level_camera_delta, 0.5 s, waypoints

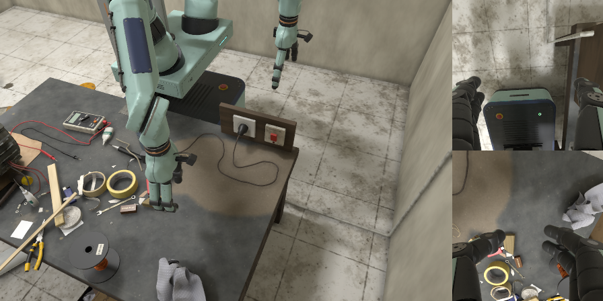R -177 727 491, 2 100 -2, -18 -2 -98, 65, tips 0 -50 177, 15 37 178, -15 37 178. L 178 709 1007, 0 100 0, -41 0 -91, 152, tips 0 92 177, 15 -91 178, -15 -91 178. Camera 1305, -3 75 66, 100 4 0

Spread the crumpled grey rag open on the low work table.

R492532426490589492481t500510500i500497500m500497500 L500499500500500500500
